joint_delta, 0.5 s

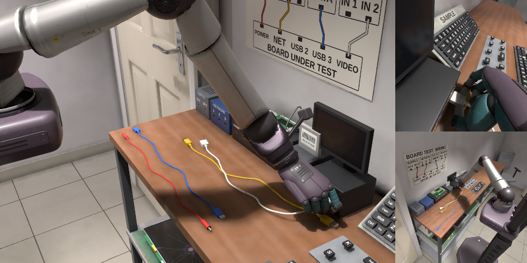R joints 33 74 17 80 66 -37 -14, 623 -301 23, 38 0 -92, 5 -100 2, 7, tips 17 31 107, 19 61 109, 6 45 62, -10 43 55, -22 42 50. Torso joints 852. Base. Camera 45 -872 637, 39 79 -47, 88 -47 -5

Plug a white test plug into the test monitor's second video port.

R496455509562530460528512t499492500i499509499m500498506r500499504l501498504
